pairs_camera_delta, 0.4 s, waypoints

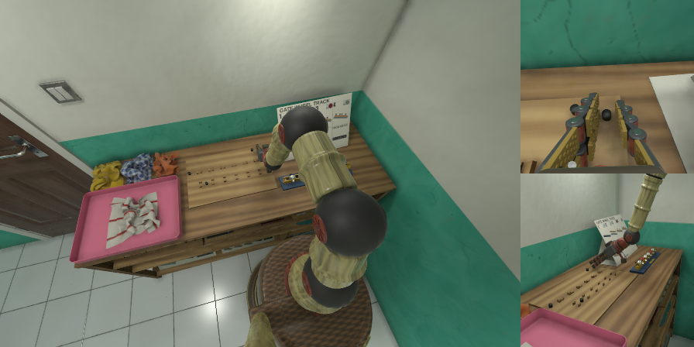R 7 -146 1130, -18 -34 92, 97 -20 12, 23. Base. Camera 933, 0 -52 -85

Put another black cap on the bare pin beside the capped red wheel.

position x=-1 y=+4 z=+6 | base forward=+0 left=+0 turn_left=+0.0
